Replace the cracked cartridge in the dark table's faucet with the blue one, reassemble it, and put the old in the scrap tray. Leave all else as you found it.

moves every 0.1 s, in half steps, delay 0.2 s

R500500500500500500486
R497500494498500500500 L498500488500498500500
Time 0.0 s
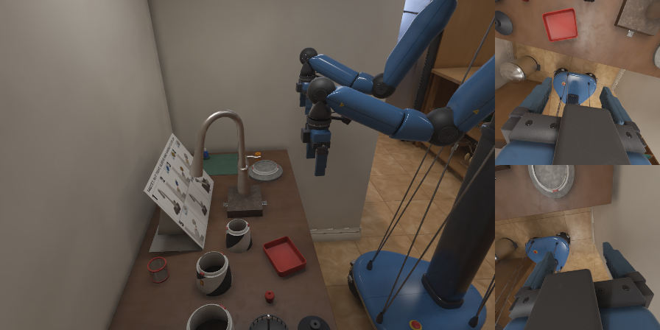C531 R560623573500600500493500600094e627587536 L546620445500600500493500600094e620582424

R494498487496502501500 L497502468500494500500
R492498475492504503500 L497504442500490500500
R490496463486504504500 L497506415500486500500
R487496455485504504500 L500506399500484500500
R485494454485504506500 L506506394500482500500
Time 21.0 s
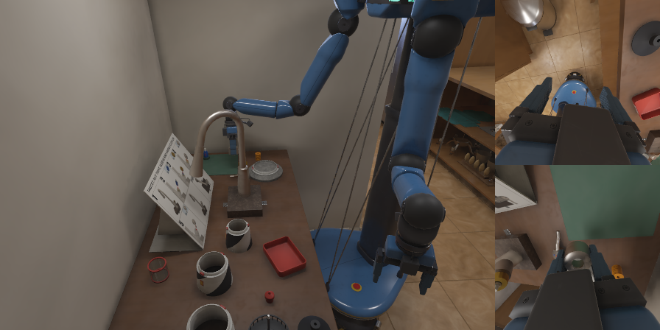C531 R473675572501598479498521598046e550615570 L585662369500600500407500536094e614621441

R481536563522500502500
R486538545516500501500
R492540523510500501500
R498538506
R498528498
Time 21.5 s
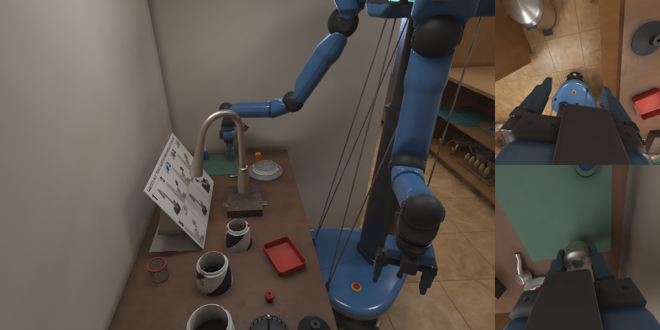C531 R468686588500600499498501600046e544611573 L585662369500600500407500536094e614621441

R498518498
R500510500
hold
hold
hold
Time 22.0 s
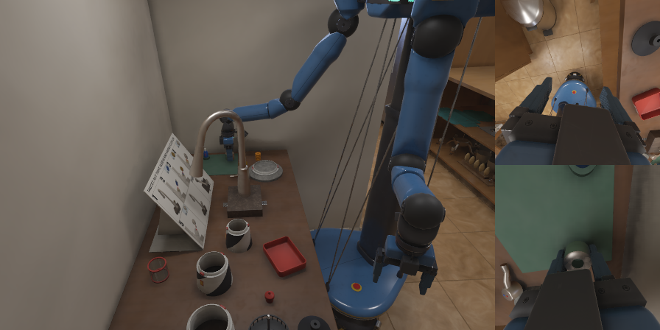C531 R468692589500600500498500600046e543610573 L585662369500600500407500536094e614621441

R500502498
R500504498
R500504500
R500504500
hold
R500500502500500500515
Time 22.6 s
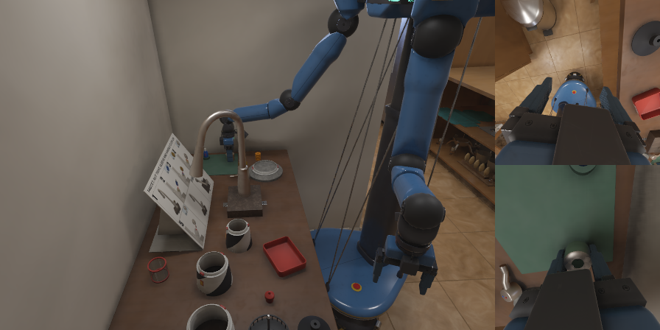C531 R468693588500600500498500600046e542610573 L585662369500600500407500536094e614621441

R500500502502500500510
hold
hold
hold
hold
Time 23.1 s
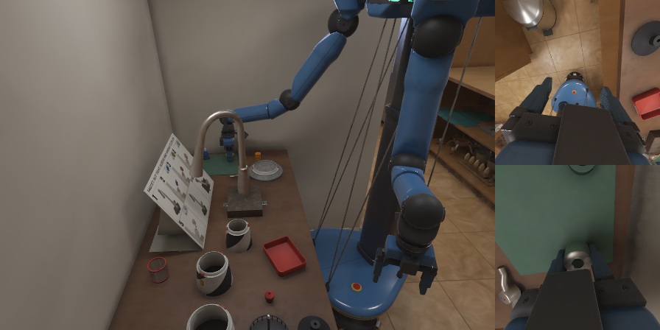C531 R468693589500600501498499600056e542610573 L585662369500600500407500536094e614621441

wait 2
R500490500
R500480500
R500468500
R502460498498502500496
R504458496498504498500
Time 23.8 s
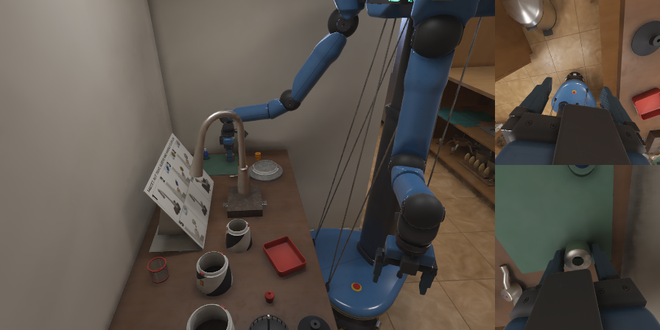C531 R468690589500600501498499600056e544611573 L585662369500600500407500536094e614621441

R504460494498508496500
R507470487499516494500
R510480479499526490500
R510484475497530486500
R510486473497532486500
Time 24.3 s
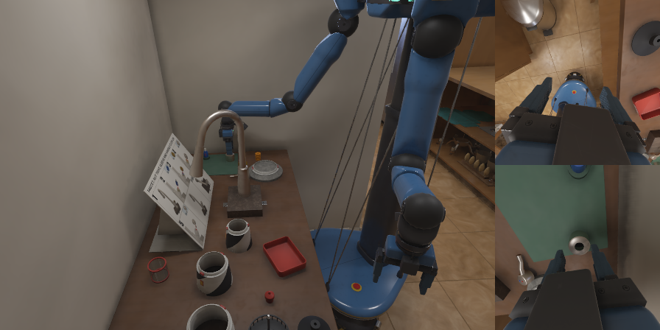C531 R469680586503600499508501600052e545612572 L585662369500600500407500536094e614621441

R512488471497532486500
R512488471495532486500
R512486471495534488500
R512486471497534488500
R512488473497532486500
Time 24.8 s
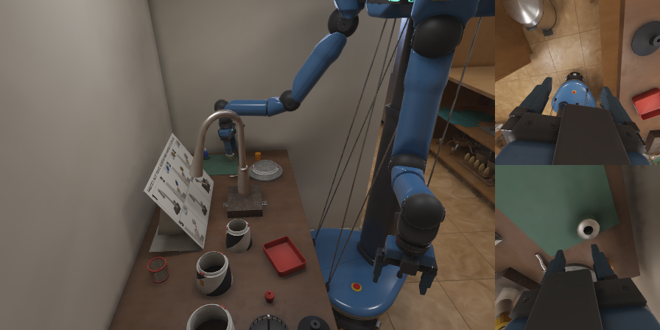C531 R472677578516599493538501592052e542610571 L585662369500600500407500536094e614621441

R512488471495532486500
R510488471497532486500
R510486471497532486500
R510484471495532488500
R508484471495532488500
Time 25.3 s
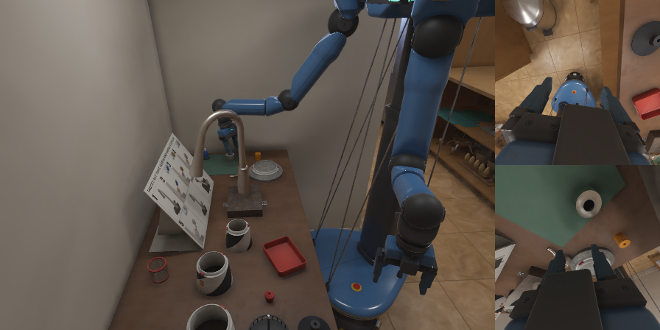C531 R475673570525596484565496576052e540609570 L585662369500600500407500536094e614621441

R511486469497532486500
R513484469497532486500
R512484471495534486500
R510486471495534486500
R508486471497532488500
